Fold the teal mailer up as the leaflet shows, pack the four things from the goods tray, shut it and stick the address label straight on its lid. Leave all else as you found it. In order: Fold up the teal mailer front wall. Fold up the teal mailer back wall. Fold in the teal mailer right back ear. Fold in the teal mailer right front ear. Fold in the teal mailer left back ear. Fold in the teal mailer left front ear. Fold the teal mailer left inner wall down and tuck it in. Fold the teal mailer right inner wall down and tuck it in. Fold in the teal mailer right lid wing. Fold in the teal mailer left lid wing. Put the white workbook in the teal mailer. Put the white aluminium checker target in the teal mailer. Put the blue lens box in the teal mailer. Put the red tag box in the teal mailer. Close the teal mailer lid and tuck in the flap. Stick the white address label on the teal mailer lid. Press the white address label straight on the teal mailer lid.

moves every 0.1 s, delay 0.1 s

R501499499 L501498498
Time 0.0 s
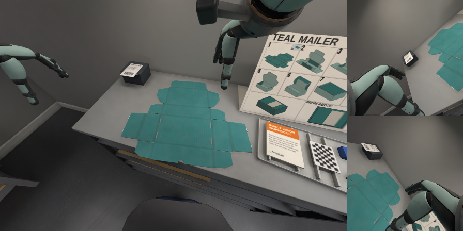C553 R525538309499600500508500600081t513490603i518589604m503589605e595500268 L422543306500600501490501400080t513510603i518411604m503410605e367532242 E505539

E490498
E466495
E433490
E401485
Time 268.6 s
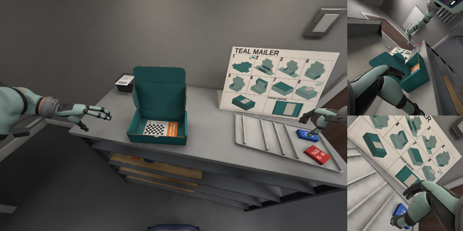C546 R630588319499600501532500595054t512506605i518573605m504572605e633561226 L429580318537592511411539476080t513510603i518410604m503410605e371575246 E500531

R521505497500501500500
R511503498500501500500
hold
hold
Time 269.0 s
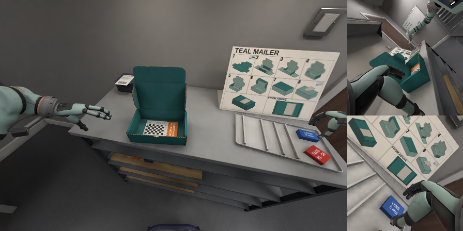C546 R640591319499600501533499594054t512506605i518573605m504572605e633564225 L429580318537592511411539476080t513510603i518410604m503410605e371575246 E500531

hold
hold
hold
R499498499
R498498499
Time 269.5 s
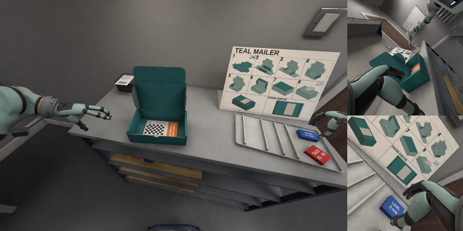C546 R640591319499600501533499594054t512506605i518573605m504572605e633564225 L429580318537592511411539476080t513510603i518410604m503410605e371575246 E500531

hold
hold
hold
R500501499
R500504499
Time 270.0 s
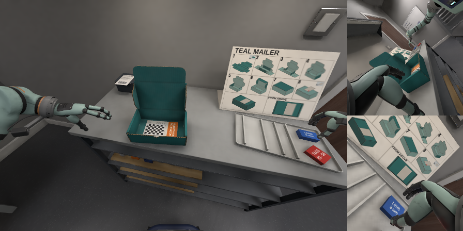C546 R640591319499600501533499594054t512506605i518573605m504572605e633564225 L429580318537592511411539476080t513510603i518410604m503410605e371575246 E500531

R500506499
R501508499
R501509499
R501508499
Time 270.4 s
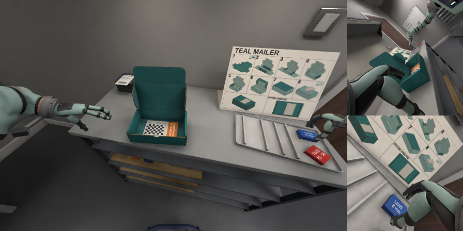C546 R640595319499600501533500594054t512506605i518573605m504572605e633566225 L429580318537592511411539476080t513510603i518410604m503410605e371575245 E500531

R501508498
R501508499
R500506499
R500503499
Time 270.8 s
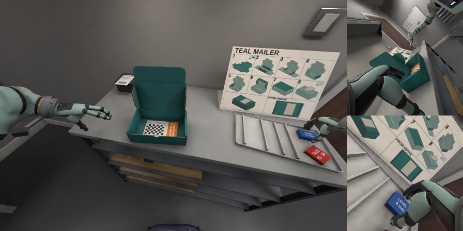C546 R641599319499600501533500594054t512506605i518573605m504572605e632568224 L429580318537592511411539476080t513510603i518410604m503410605e371575246 E500531

hold
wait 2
Rt500505500i500495500m500495500
hold
Ri500495500m500495500
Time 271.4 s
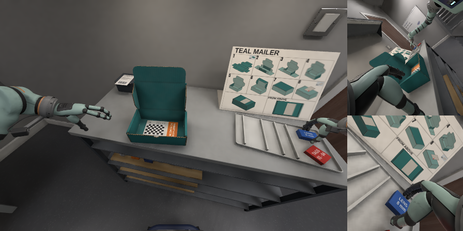C546 R641600319499600501533500594053t512507605i518572605m504571605e632569224 L429580318537592511411539476080t513510603i518410604m503410605e371575246 E500531

Rt500504500i500495500m500495500
Rt500504500i500495500m500495500
Rt500504500i500495500m500495500
Rt500504500i500495500m500495500
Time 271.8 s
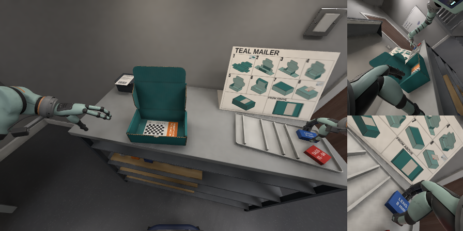C546 R641600319499600501533500594040t513512605i518565605m504565606e632569224 L429580318537592511411539476080t513510603i518410604m503410605e371575245 E500531

Rt500499500i500498500m500499500
Rt500505499i500498499m500499499
Rt501511498i500495499m500497499
Rt501515497i500492498m500496498
Rm500495499
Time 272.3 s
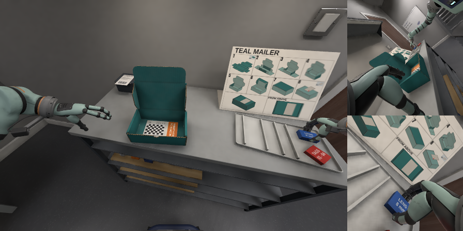C546 R641600319499600501533500594037t513514604i518563605m504563605e632569224 L429580318537592511411539476080t513510603i518410604m503410605e371575245 E500531

Rt501514498i500490499m500494499
Ri500491499
hold
hold
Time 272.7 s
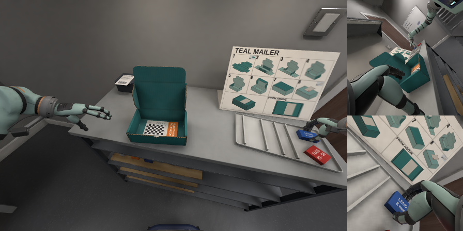C546 R641600319499600501533500594035t513514604i518562605m504562605e632569224 L429580318537592511411539476080t513510603i518410604m503410605e371575245 E500531

R499489499
R497478499e501491504
R490472499
R481471499500499500500
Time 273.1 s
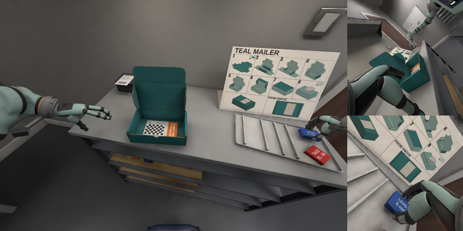C546 R640596319499600501533499594035t513514604i518562605m504562606e632567225 L428580318537592511411539476080t513510603i518410604m503410605e371575246 E500531

R473475499
R467481500500498500500
R464486500
R463489500
